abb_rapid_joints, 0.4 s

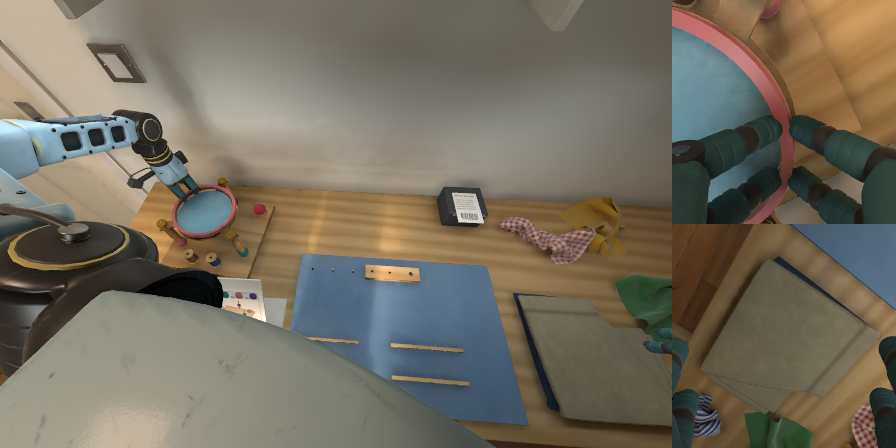R joints 56 95 -60 113 91 -85 -41, 378 -439 288, 0 0 -100, 50 87 0, 112, tips 19 -66 131, 19 66 131, -19 66 131, -19 -66 131. L joints 54 96 -85 80 99 -60 -119, 317 628 155, 0 2 -100, 19 98 2, 2, tips 19 10 129, 19 -9 128, -19 -9 128, -19 10 128. Torso joints 812. Base. Head 29 57. Camera 113 34 719, 47 26 -84, 48 -88 0
T_ROB_R: MoveAbsJ [55.8,94.8,-59.7,112.9,91.1,-85.2,-41.5], vmax, fine, tool0;
T_ROB_R: g_MoveTo 111.7;
T_ROB_R: Set_thumb [18.6,-65.9,131.1];
T_ROB_R: Set_index [18.6,65.7,131.2];
T_ROB_R: Set_middle [-18.6,65.7,131.2];
T_ROB_R: Set_ring [-18.6,-65.7,131.2];
T_ROB_L: MoveAbsJ [54.3,95.9,-85.5,79.8,98.8,-59.6,-119.1], vmax, fine, tool0;
T_ROB_L: g_MoveTo 2.4;
T_ROB_L: Set_thumb [18.6,10.1,128.6];
T_ROB_L: Set_index [18.6,-8.5,128.0];
T_ROB_L: Set_middle [-18.6,-8.8,127.9];
T_ROB_L: Set_ring [-18.6,10.0,128.0];
Set_torso [812.3];
Set_base [0.0,0.0,0.0];
Set_head [28.6,57.3];

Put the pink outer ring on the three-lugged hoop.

T_ROB_L: MoveAbsJ [54.2,95.1,-85.7,77.8,100.3,-59.9,-120.9], vmax, fine, tool0;
T_ROB_L: g_MoveTo 0.0;
T_ROB_L: Set_thumb [18.5,2.3,124.8];
T_ROB_L: Set_index [18.6,5.9,120.7];
T_ROB_L: Set_middle [-18.6,8.1,118.9];
T_ROB_L: Set_ring [-18.6,-7.2,119.4];
Set_base [0.0,-0.1,0.0];
Set_head [28.6,57.2];
